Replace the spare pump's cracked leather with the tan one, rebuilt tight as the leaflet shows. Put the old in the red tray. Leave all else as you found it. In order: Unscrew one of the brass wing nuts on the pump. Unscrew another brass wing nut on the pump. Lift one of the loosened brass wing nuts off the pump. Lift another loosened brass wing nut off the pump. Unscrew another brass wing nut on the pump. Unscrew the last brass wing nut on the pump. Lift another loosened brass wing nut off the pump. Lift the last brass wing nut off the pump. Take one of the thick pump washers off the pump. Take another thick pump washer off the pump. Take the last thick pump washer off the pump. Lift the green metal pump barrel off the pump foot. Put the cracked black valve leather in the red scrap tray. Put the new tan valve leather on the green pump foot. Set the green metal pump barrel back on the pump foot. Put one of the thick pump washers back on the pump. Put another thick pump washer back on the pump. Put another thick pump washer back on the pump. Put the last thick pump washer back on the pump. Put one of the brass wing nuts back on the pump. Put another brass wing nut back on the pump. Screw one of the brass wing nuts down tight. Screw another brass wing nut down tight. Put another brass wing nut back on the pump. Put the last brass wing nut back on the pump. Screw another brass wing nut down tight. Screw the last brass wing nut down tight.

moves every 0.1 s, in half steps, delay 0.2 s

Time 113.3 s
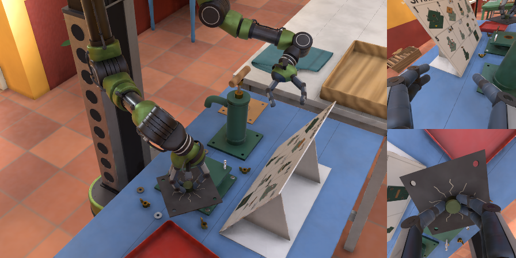C540 R491709438500600500400500496018t500483644i512517646m488519647e433660513 L577705534499543410403521511081t500549645i512451646m488452647e517655612

R476512423500546500500
R476512423498546499500
R476512425498546499500t500524489m500478491
R475514426498546499500
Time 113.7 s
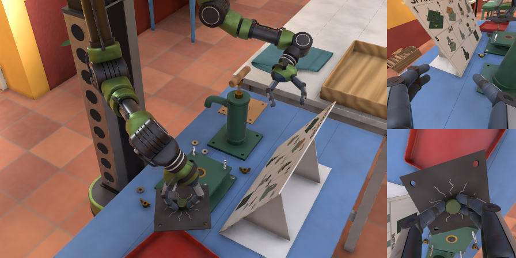C540 R487711424500600500403500525018t500483644i512517646m488519647e434658507 L577705534499543410403521511081t500549645i512451646m488452647e517655612

R475516426498546499500
R476518429500546500500
R476520431498546499500
R477522433498546499500
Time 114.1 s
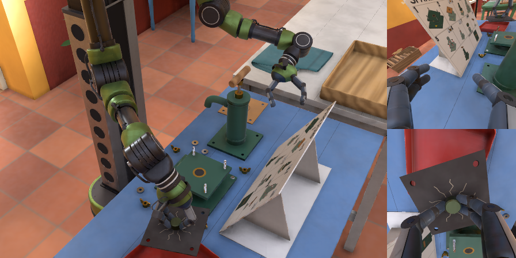C540 R483714411500600500414500551018t500483645i512517646m488519647e436655500 L577705534499543410403521511081t500549645i512451646m488452647e517655612

R480528445498544501500
R486530454498540501500
R491534474500530500500
R494534490500520500500
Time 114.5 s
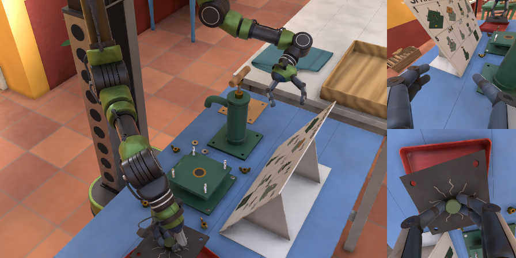C540 R479719399500600500431500572018t500483645i512517646m488519647e437652492 L577705534499543410403521511081t500549645i512451646m488452647e517655612

R498522499
R499510504
hold
hold
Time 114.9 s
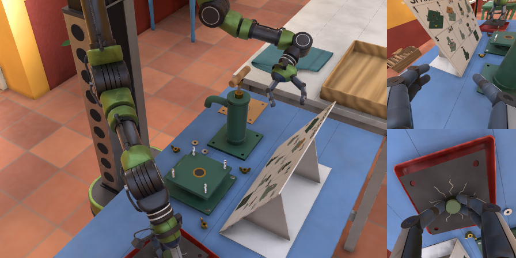C540 R478725397500600500440500580018t500483645i512517646m488519647e438651491 L577705534499543410403521511081t500549645i512451646m488452647e517655612

R499496502
hold
hold
R499494502
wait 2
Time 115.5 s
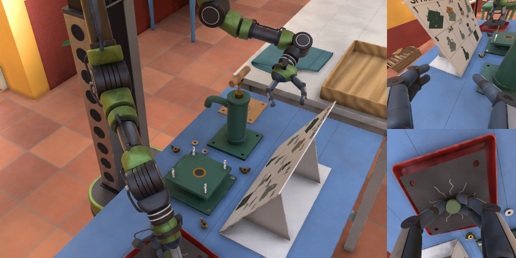C540 R478725397500600500440500580018t500483645i512517646m488519647e438651491 L577705534499543410403521511081t500549645i512451646m488452647e517655612

hold
R499510502501500502500
R501524502503500503500
R501534502503500503500
R502536501503500503500
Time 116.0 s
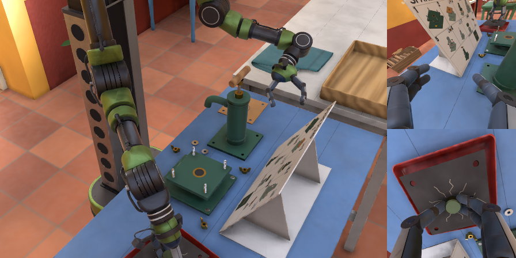C540 R478726397499600500440499580018t500483645i512517646m488519647e439651490 L577705534499543410403521511081t500549645i512451646m488452647e517655612

R500534500
R499532502
hold
R497508503t500523490i500481492m500478490
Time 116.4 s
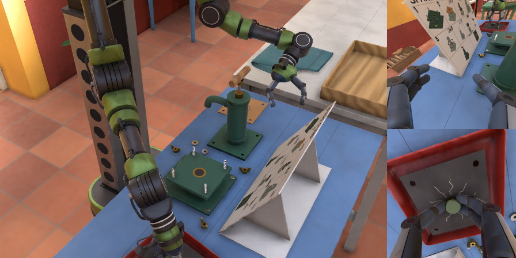C540 R479733397498600503440497580018t500483645i512517646m488519647e440648486 L577705534499543410403521511081t500549645i512451646m488452647e517655612

hold
hold
hold
hold
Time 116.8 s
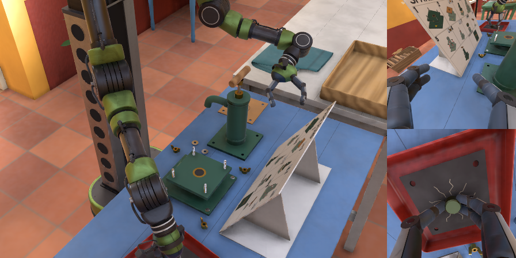C540 R478735397498600502440497580018t500482645i512517646m488519646e440648486 L577705534499543410403521511081t500549645i512451646m488452647e517655612

hold
Rt500512496i500490497m500488496
R499496502t500499500i500499500m500499500
Rt500498500i500501500m500501500
R499492502t500498500i500503500m500503500
R499478502t500497500i500504500m500504500
R500460500t500492500i500509500m500508500
R499442502500496500500t500487500i500513500m500511500
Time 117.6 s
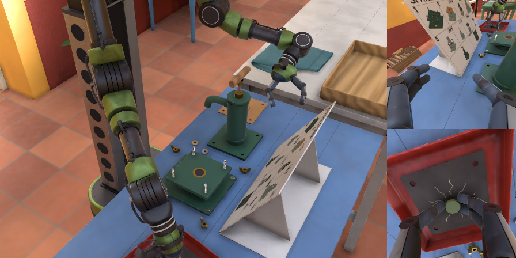C540 R478733397498600502440497580025t500479645i512520647m488522647e440649486 L577705534499543410403521511081t500549645i512451646m488452647e517655612

R502430509501490498500
R508434544499478498500
R514448583499470498500
R519458618499464498500
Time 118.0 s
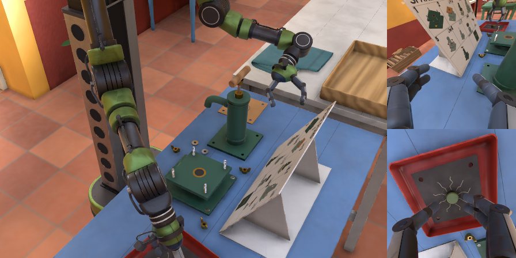C540 R479723398498600502436498577048t500467645i512532647m488532647e438651491 L577705534499543410403521511081t500549645i512451646m488452647e517655612

R517460630497464495500
R514462633497466495500
R512464632497466495500
R510466632499468496500
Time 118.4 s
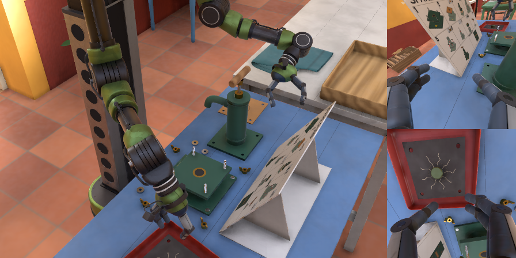C540 R482716419500600499421501561050t500466645i512533647m488533647e433659509 L577705534499543410403521511081t500549645i512451646m488452647e517655612

R510468634499468496500
R510470634499470496500
R509470636499470496500
R507470635497470495500
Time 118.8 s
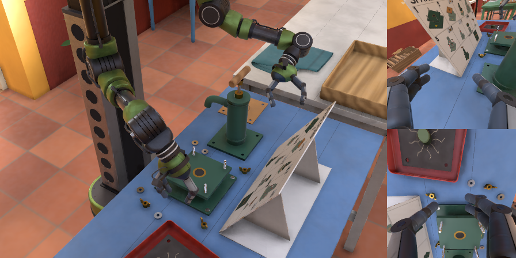C540 R484710442503600498411504545050t500466645i512533647m488533647e426662527 L577705534499543410403521511081t500549645i512451646m488452647e517655612

R508470633497470495500
R508472633497470495500
R508472633499470498500
R510476634499470498500
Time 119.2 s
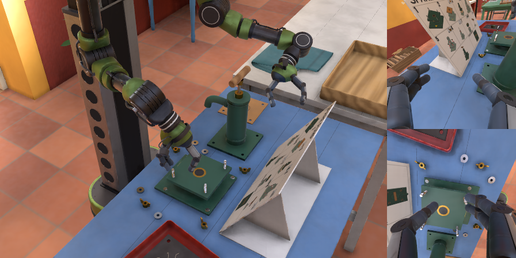C540 R486705465506600496404507528050t500466645i512533647m488533647e416661542 L577705534499543410403521511081t500549645i512451646m488452647e517655612

R510476632499470498500
R512478632499470498500
R514480633497470497500
R518482634497470497500
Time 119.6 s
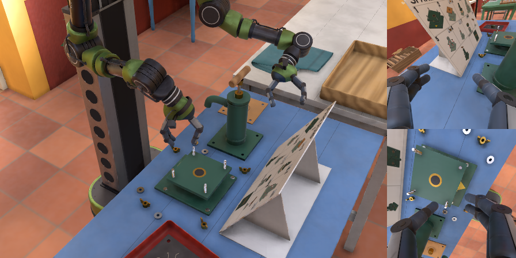C540 R488701488507600495401508511050t500466645i512533647m488533647e403658550 L577705534499543410403521511081t500549645i512451646m488452647e517655612

R521486633499470498500
R527488632499470498500
R531492632499470498500
R536494631498468499500
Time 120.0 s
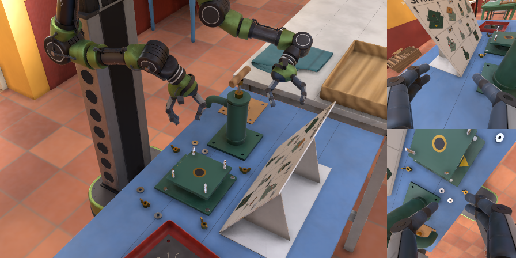C540 R492698511509599494401509492050t500466645i512533647m488533647e390655545 L577705534499543410403521511081t500549645i512451646m488452647e517655612

R540498630500468500500
R549504628499468502500
R556510626499468502500
R566516620499468504500
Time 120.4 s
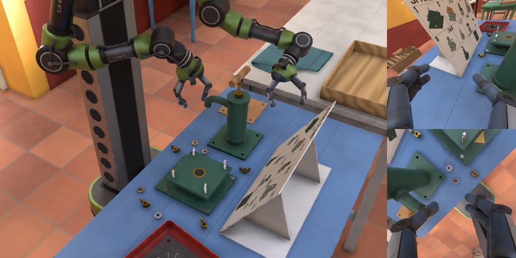C540 R500697536510599494405508471050t500466645i512533647m488533647e391656531 L577705534499543410403521511081t500549645i512451646m488452647e517655612

R573522616501468504500
R582528608501468504500
R588536600503470505500
R595542589503470505500
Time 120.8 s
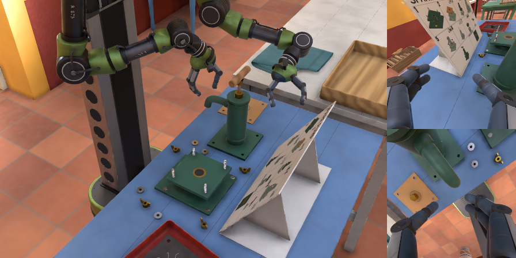C540 R511701553508600495411505455050t500466645i512533647m488533647e408660528 L577705534499543410403521511081t500549645i512451646m488452647e517655612

R602546579502472507500
R606552567504472507500
R607558555504472507500
R603560540504474507500
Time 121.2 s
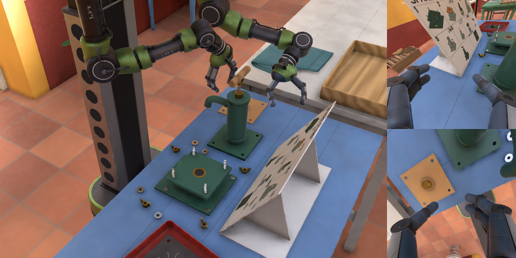C540 R528709568505600497420502440050t500466645i512533647m488533647e429662533 L577705534499543410403521511081t500549645i512451646m488452647e517655612

R594560527505476505500
R568556515503480503500
R540550507502484501500
R515532500
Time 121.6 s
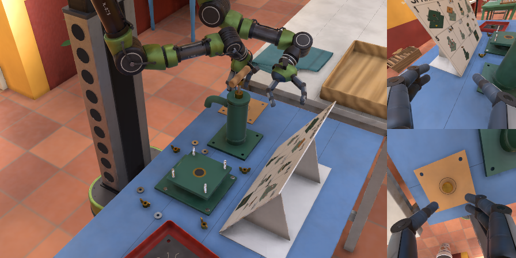C540 R544720574500600499430500429050t500466645i512533647m488533647e448658539 L578705534499543410403521511081t500549645i512451646m488452647e517655612

hold
hold
R498500499
hold
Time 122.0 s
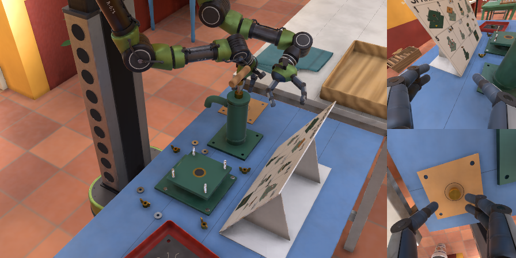C540 R546724574500600499432500426050t500466645i512533647m488533647e451657539 L577705534499543410403521511081t500549645i512451646m488452647e517655612

R498502499t500504501i500496500m500495500
R498514493i500495500
R497530489t500501500i500499500m500499500
R495542488t500507498i500494499m500494499
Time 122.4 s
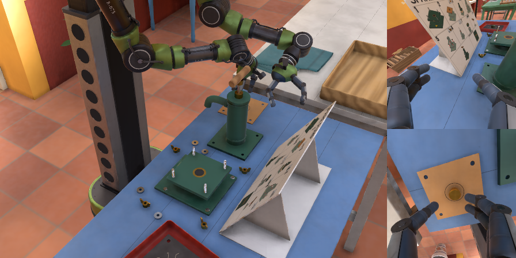C540 R546725574500600499432500426045t500469646i512531647m488531647e451657539 L577705534499543410403521511081t500549645i512451646m488452647e517655612

R496544491t500501500i500499500m500499500
R497542495t500506499i500496499m500495499
R498536499t500499501i500500501m500501500
R498524499
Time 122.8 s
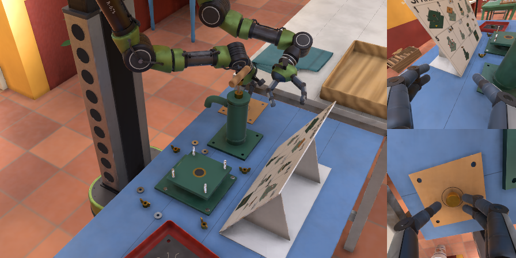C540 R546732572500600499432500426038t500472645i512528646m488528647e452657539 L577705534499543410403521511081t500549645i512451646m488452647e517655612

Rm500501500
hold
Rt500499500
hold
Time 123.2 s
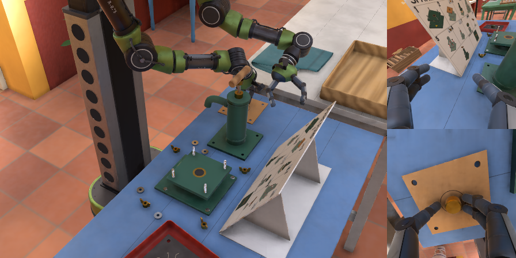C540 R546736572500600499432500426040t500471646i512528647m488528646e453657539 L577705534499543410403521511081t500549645i512451646m488452647e517655612

hold
hold
R496500499
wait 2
R494500498t500505500i500494500m500495500
R494498500502500501500
Rt500505500i500494500
Rt500505500i500494499m500496500
Rt500505500i500494500m500496501
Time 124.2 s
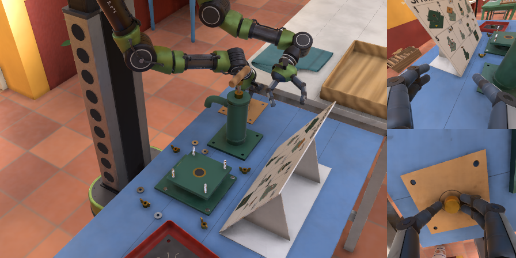C540 R545736572500600500432500426031t500475646i512523647m488524646e452657539 L577705534499543410403521511081t500549645i512451646m488452647e517655612

Rt500505500i500494500m500496500
Rt500505500i500498500m500495500
Rt500500499i500500499m500494500
Rt500502499i500498499m500499500
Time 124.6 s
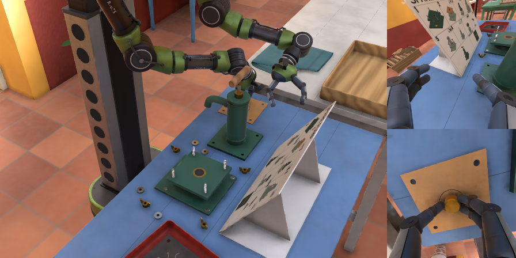C540 R545735572500600500432500426023t500479646i512519647m488519647e452657539 L577705534499543410403521511081t500549645i512451646m488452647e517655612

Rt500511496i500490497m500493497
R498500499t500520493i500484495m500488495
Rt500520491i500484494m500486494
Rt500519492
R498496499t500521491i500482494m500484494
R500484500t500523489i500480492m500482493
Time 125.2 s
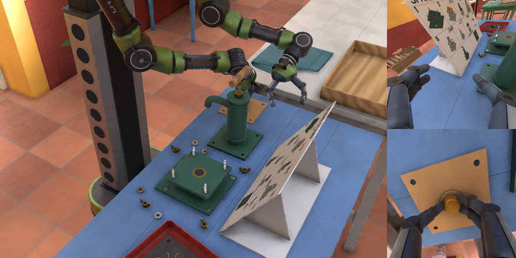C540 R546736572500600500432500426019t500481645i512518646m488518646e452657539 L577705534499543410403521511081t500549645i512451646m488452647e517655612

R500470500500500500500t500525488i500478491m500480492
R489456495501500504500t500520491i500483493m500485494
R472448488502498507500t500517493i500484494m500486495
R445446480504498514500t500519492i500482493m500484494
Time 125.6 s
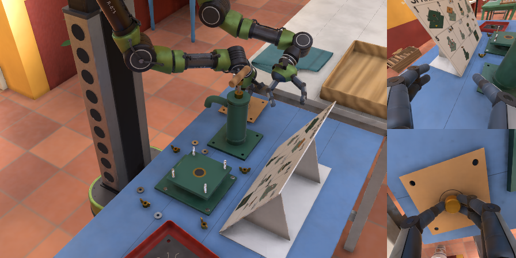C540 R545732572499600500432500426019t500482644i512518647m488518646e452657539 L577705534499543410403521511081t500549645i512451646m488452647e517655612

R424450474506498516500t500522490i500480492m500482493
R406456471505500520500t500524488i500478491m500480492
R399462469503500518500
R397466467502502515500t500524489
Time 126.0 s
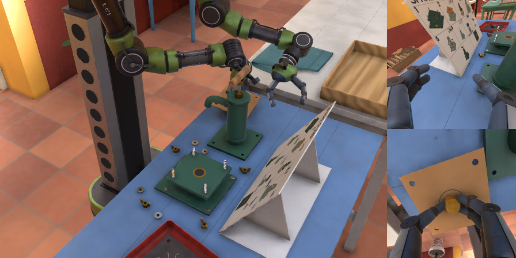C540 R534723568491600503433496426019t500482644i512518647m488518646e443660536 L577705534499543410403521511081t500549645i512451646m488452647e517655612

R396470464499502512500
R399472459497502510500
R401476453495502509500
R403478446496502507500
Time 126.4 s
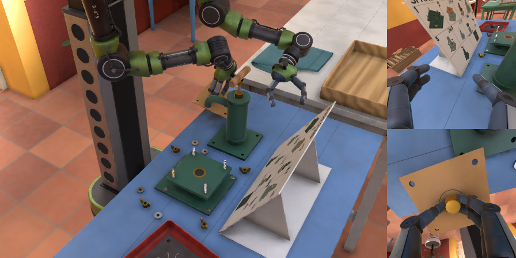C540 R516718562484599503433491426018t500482644i512518647m488518646e428662532 L577705534499543410403521511081t500549645i512451646m488452647e517655612

R407482440495502505500
R411484431494502500500
R417486425494502500500
R426486417494502498500
